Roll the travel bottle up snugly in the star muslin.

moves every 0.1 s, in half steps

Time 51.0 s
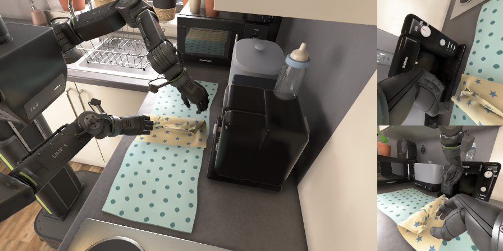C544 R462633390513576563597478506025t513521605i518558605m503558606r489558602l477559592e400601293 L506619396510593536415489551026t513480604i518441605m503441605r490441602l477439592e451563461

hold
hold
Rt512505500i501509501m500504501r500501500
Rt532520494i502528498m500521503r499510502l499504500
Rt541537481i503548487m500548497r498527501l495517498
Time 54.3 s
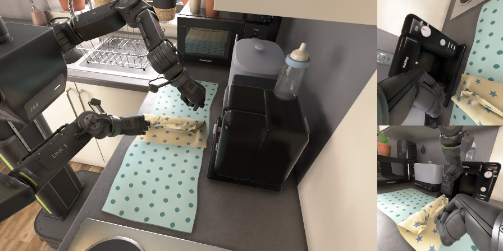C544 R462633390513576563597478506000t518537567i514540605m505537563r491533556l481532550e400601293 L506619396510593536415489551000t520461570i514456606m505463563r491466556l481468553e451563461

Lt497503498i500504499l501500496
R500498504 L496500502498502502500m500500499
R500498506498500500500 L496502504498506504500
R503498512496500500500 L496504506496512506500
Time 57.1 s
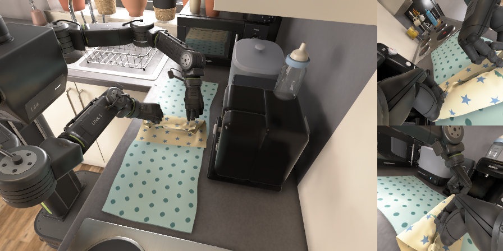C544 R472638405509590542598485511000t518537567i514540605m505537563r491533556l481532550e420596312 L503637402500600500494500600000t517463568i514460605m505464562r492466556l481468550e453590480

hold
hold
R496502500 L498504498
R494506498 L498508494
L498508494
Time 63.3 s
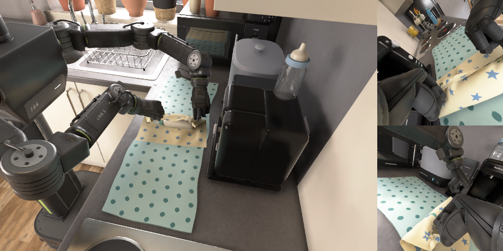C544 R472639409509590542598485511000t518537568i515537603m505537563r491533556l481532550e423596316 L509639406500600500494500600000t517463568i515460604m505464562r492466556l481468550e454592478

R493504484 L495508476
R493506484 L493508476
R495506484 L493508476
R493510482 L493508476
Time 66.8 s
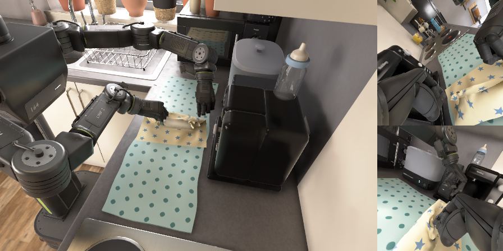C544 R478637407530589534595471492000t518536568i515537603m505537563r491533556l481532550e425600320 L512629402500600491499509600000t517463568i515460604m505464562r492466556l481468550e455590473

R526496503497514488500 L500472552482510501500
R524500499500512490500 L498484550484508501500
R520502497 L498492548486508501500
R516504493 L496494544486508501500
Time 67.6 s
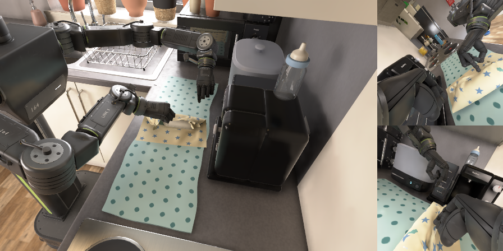C544 R485638405538587531593465485000t518536568i515537603m505537563r491533556l481532550e426602322 L512625416497597475507525597000t517463568i515460604m505464562r492466556l481468550e452593483

R505510482 L486496541488506501500
R507512482 L484498541488506501500
R507514484 L480500541488506501500
R509514484 L476500541488506501500
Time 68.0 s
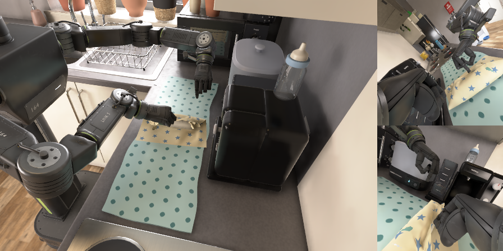C544 R486640403538587531593465485000t518536568i515537603m505537563r491533556l481532550e424603320 L510625422496595469510531594000t517463568i515460604m505464562r492466556l481468550e450595488

R509514486e498500496 L474498543488506501500
R509514486 L472498543488506503500
R509514488 L470498543488508503500
R507514488 L470500539490506502500
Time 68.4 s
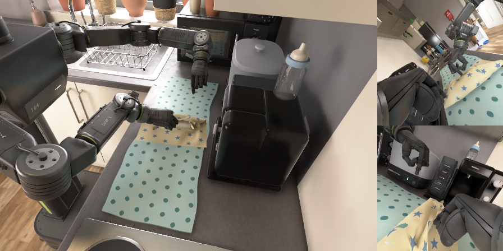C544 R488643401538587531593465486000t518536568i515537603m505537563r491533556l481532550e424603319 L507625429494593463513537592000t517463568i515460604m505464562r492466556l481468550e447598495

R506512490 L472500535492506500500
R504510492 L473498527494504500500
R502508496 L477498521494504500500
R502508496 L481498515
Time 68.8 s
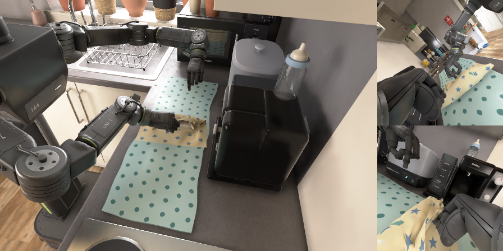C544 R489645400538587531593465486000t518536568i515537603m505537563r491533556l481532550e423604319 L503625434493591460515541590000t517463568i515460604m505464562r492466556l481468550e444599500

L484498511496502500500
hold
R498502498
R498500498
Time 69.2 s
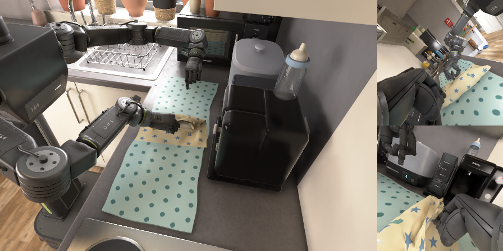C544 R489645399538587531593465486000t518536568i515537603m505537563r491533556l481532550e423605319 L501625435493591458516542589000t517463568i515460604m505464562r492466556l481468550e443600501

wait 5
R498498496
hold
hold
hold
hold
Lt500499502i499497501
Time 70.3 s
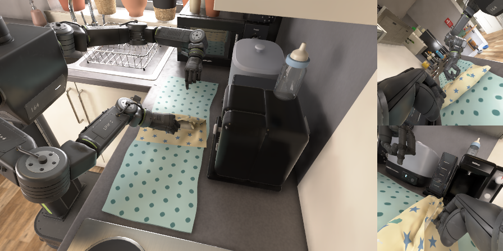C544 R489645399538587531593465485000t518536568i515537603m505537563r491533556l481532550e423605319 L501625435493591458516542589000t517463568i515460604m505464562r492466556l481468550e443600501

Lt499501514i498485503
Lt498516531i498468503
Lt496540533i499459499l501500500
Lt496544520i500467496
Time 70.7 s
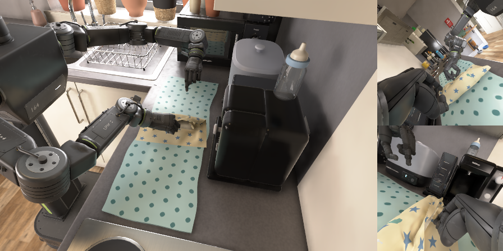C544 R489645399538587531593465485000t518536568i515537603m505537563r491533556l481532550e423605319 L501625435493591458516542589019t515478599i512429608m505464562r492466556l481467550e443600501

Lt498529505
Lt499514498
hold
Li500499500
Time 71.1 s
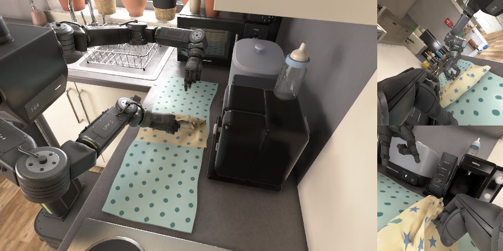C544 R489645399538587531593465485000t518536568i515537603m505537563r491533556l481532550e423605319 L501625435493591458516542589060t512510603i513411603m505464562r492466556l482468550e443600501

hold
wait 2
R496496496 L498498494502498500500t500495501i500511502
R494492494 L499500488504496500500t500490501i500517502
R492486492 L501500478508492500500t500487501i500515501e508488492
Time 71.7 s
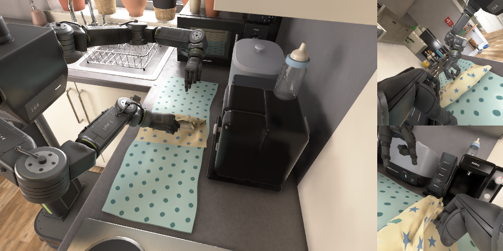C544 R489645399538587531593465485000t518536568i515537603m505537563r491533556l481532550e423605318 L502625434493591459515541590046t513503605i513424606m505464562r492466556l482468550e443600501

R490480492 L503500470512490499500t500488500i500511500
R490476494 L506498462516486499500t500489500i500511500
R488472497 L508496456518484499500t500488500i500512500
R490468498 L510496452520482501500t500489500i500512500
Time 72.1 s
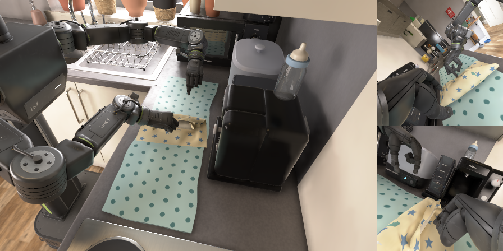C544 R488642398538587531593465485000t518536568i515537603m505537563r491533556l481532550e423603317 L503625429495594466508534594025t513488605i513438606m505464562r492466556l482468550e444597500

R490466502 L510496450520482501500t500490500i500506500
R490464510 L512496449520482499500t500491500i500505500
R491466520 L512496449518482499500t500499500i500505499
R489472527 L512496449518482499500t501492498i502513497m500500499r500500498l500499499
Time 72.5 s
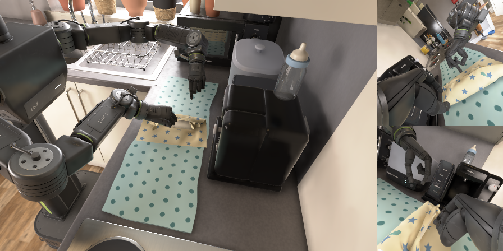C544 R487637400538587531593465485000t518536568i515537603m505537563r491533556l481532550e423600317 L505625422498597476499524597013t513480605i513446605m505464562r492466556l482467550e446594496

R489478529 L512498447518482499500t500496500i500501500m501500500r500500499l501500500
R487488531e515492525 L512498445518482499500t500493499i500505499e522472459
R485496533 L509500444518484499500t500501501i499494501m500500501r500500501
R486500535 L509500444518484499500t499501501
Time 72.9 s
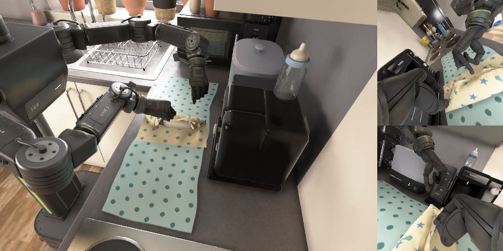C544 R485635405538587531593465485000t518536568i515537603m505537563r491533556l481532550e425599321 L507625414499599485490515598007t513475604i513448605m506464562r492466555l483467550e449591491

R487502533 L508502446518484499500
R491504526 L508512448516484499500
R495506516 L508524450516484499500t500500499
R496508510 L508532452514486499500
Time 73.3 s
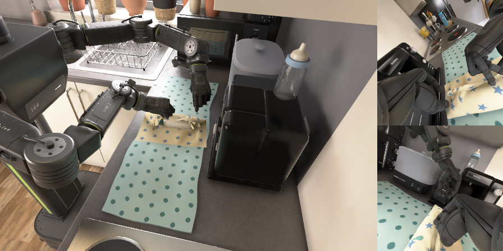C544 R484636409538587531593465485000t518536568i515537603m505537563r491533556l481532550e427600325 L509628407500600494482506598009t512476605i513445605m505464563r492466555l483467550e452588484

R498510504 L508536456514488499500
R498510502 L504532466510490500500
L503524476508494498500
L499514486504496498500
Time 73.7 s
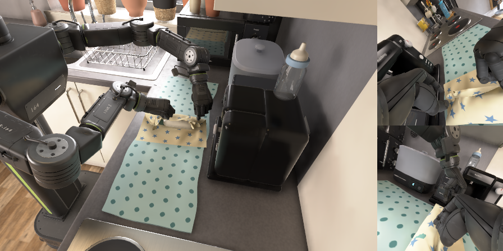C544 R484637409538587531593465485000t518536568i515537603m505537563r491533556l481532550e427601325 L510633402500600499478501597009t512476604i513445605m505464563r492466555l483467550e454588478

hold
hold
R498500498 L498500498
hold
hold
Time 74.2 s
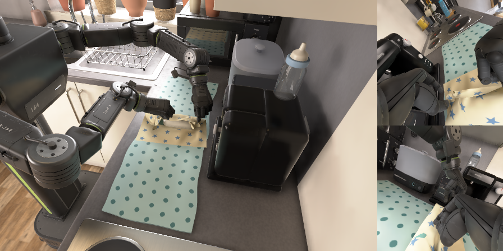C544 R484637409538587531593465485000t518536568i515537603m505537563r491533556l481532550e427601325 L510633401501600500477500597009t512476604i513445605m505464563r492466555l483467550e454588477

L498498498500508500500
L498500496500516500500
L500502494500526500500
L502502494500532500500
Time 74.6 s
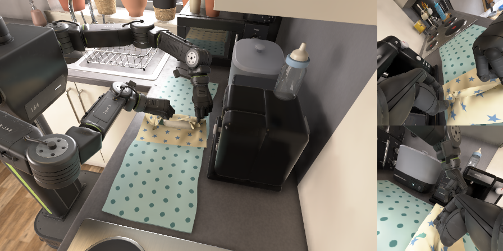C544 R484638409538587531593465485000t518536568i515537603m505537563r491533556l481532550e427601325 L510634401500600500485500599009t512476604i513445605m505464563r492466555l483467550e455589475

L502504494500534500500
L502506496500532500500
L500510496500528500500
R496498500 L500512496500524500500
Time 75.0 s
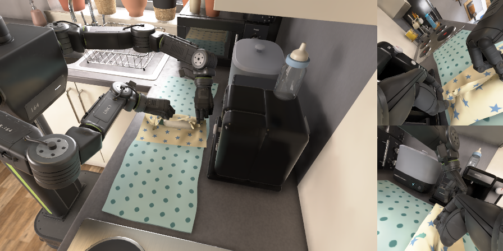C544 R484638409538587531593465485000t518536568i515537603m505537563r491533556l481532550e427601325 L511635400500600500502500600009t512476604i513445605m505464563r492466555l483467550e456592470

L500518496
L500524496502510500500e501508474
L498530496
L498532498
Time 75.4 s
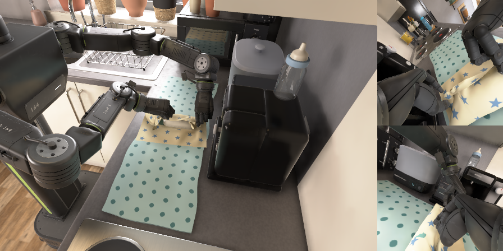C544 R484637409538587531593465485000t518536568i515537603m505537563r491533556l481532550e427601325 L511639399500600500508500600009t512476604i513445605m505464563r492466555l483467550e456593466

L498526500
L498514500500500498500
hold
L496500500
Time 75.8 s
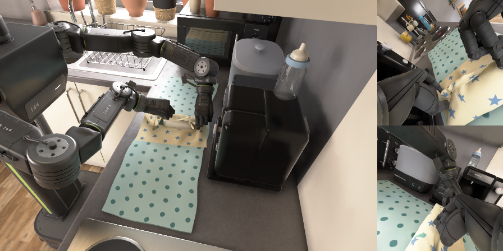C544 R484638409538587531593465485000t518536568i515537603m505537563r491533556l481532550e427601325 L512641399500600500508500600009t512476604i513445605m505464563r492466555l483467550e456595466

hold
hold
Lt501498500i500502500
Lt500496500i500504500
Li500504500
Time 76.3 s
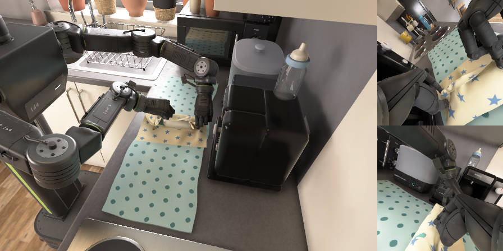C544 R484637409538587531593465485000t518536568i515537603m505537563r491533556l481532550e427601325 L512642399501600500508500600006t513474604i513448605m505464563r492466555l483467550e456595466

Lt500497500i500505500
Lt500497500i500505500
Lt500497500i500505500
Lt500497500i501505500
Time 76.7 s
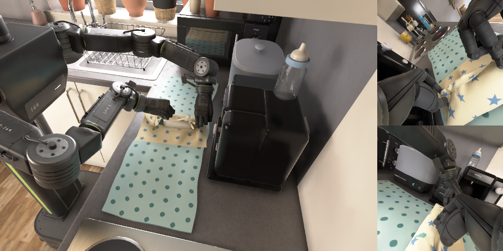C544 R484637409538587531593465485000t518536568i515537603m505537563r491533556l481532550e427601325 L512641399501600500508500600000t513470604i513453606m505464563r492466555l483467550e456595466

Lt500497501i501505500
Lt500497500
Lt500496500i501505498
Lt500494500i501505498
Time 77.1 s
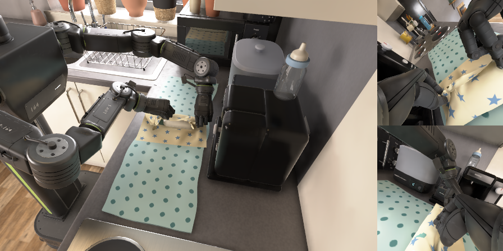C544 R484637409538587531593465485000t518536568i515537603m505537563r491533556l481532550e427601325 L512641399501600500508500600000t513468605i514457605m505464563r492466555l483467550e456595466

hold
Lt500492499i500504499
Lt501492498i500503499
Lt501486495i501511496m500500498r500500498l500499499
Lt502479491i503518492m500500497l500500498
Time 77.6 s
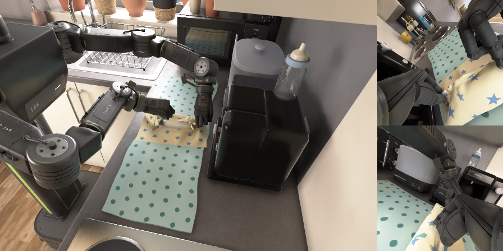C544 R484637409538587531593465485000t518536568i515537603m505537563r491533556l481532550e427601325 L512641399501600500508500600000t512467606i514456606m505464562r492466555l483467550e456595466

Lt503477490i504519491r500500497
Lm500500497l500500498
Lr500500498l501500498
Lm500500497r500500498
Lr500500498l500500498
Lm500500497r500500498
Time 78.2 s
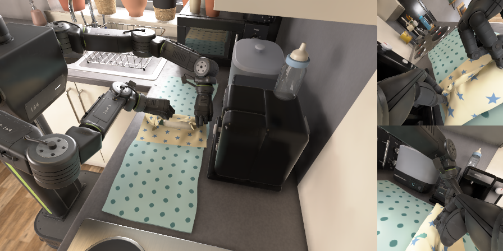C544 R484637409538587531593465485000t518536568i515537603m505537563r491533556l481532550e427601325 L512641399501600500508500600000t512467606i514457605m505463557r492467551l482467546e456595466

Lr500500498l500500498
Lm500500498r500499498l500499498
Lm500499498
hold
Lr499499499l500499499
hold
Lm500500499
L498494496r500499499
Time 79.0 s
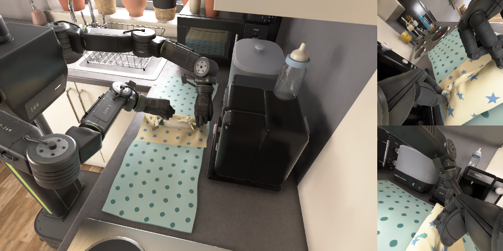C544 R484637409538587531593465485000t518536568i515537603m505537563r491533556l481532550e427601325 L512641399501600500508500600000t512467606i514457605m505462553r491465548l482465543e456595466

L500492492
L499488488
L501488486
L501490482
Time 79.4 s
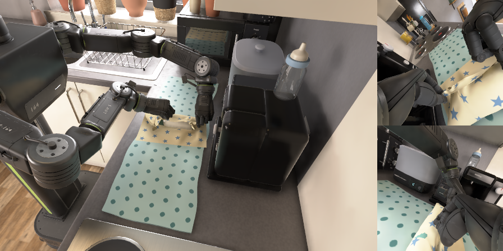C544 R484637409538587531593465485000t518536568i515537603m505537563r491533556l481532550e427601325 L512640398501600500508500600000t512467606i514457605m505462552r491464547l482465543e456594464

L503492480
L503494480
L503496478
L503500480
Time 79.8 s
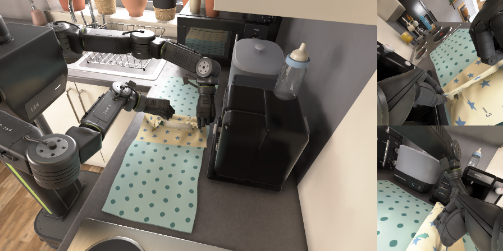C544 R484637409538587531593465485000t518536568i515537603m505537563r491533556l481532550e427601325 L513639395501600500508500600000t512467606i514457605m505462552r491464547l482465543e456594460

L503502480500500500500
L503504480
L501506478
L501510480
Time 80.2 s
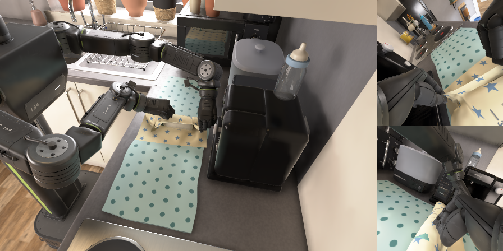C544 R484637409538587531593465485000t518536568i515537603m505537563r491533556l481532550e427601325 L514640392500600500508500600000t512467606i514457605m505462552r491464547l482465543e456594455

L499510482
L497510486
L498508490
hold
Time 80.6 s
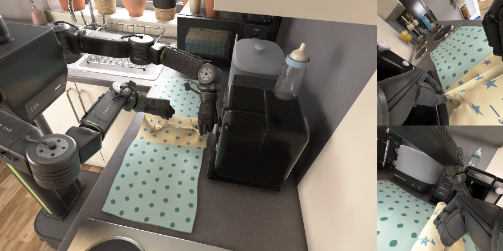C544 R484637409538587531593465485000t518536568i515537603m505537563r491533556l481532550e427601325 L514642389500600500508500600000t512467606i514457605m505462552r491464547l482465543e456595451

hold
hold
L494498500
hold
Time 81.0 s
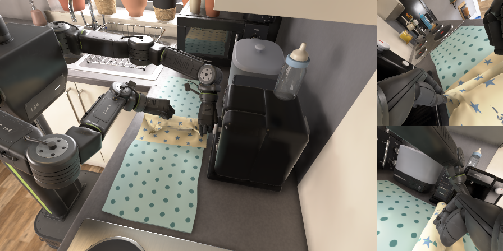C544 R484637409538587531593465485000t518536568i515537603m505537563r491533556l481532550e427601325 L514642389500600500508500600000t512467606i514457605m505462552r491464547l482465543e456595451

hold
hold
hold
L496498500
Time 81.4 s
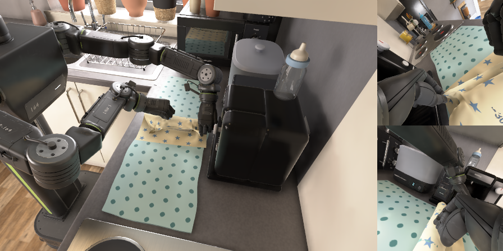C544 R484637409538587531593465485000t518536568i515537603m505537563r491533556l481532550e427601325 L514642389500600500508500600000t512467606i514457605m505462552r491464547l482465543e456595451

hold
hold
hold
hold
